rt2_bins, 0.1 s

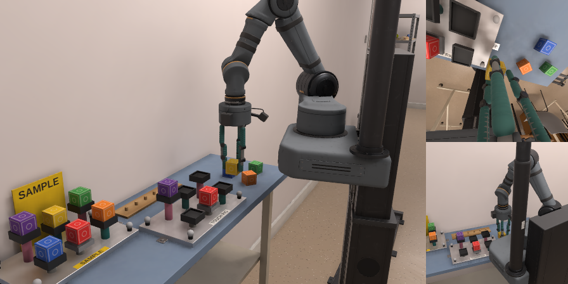R 313 -19 110, -1 -1 -100, 76 -65 0, 47. Base. Camera 46 1133 543, 27 -92 -29, -96 -28 0

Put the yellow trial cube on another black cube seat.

0 139 142 133 127 130 126 169 128 128 128
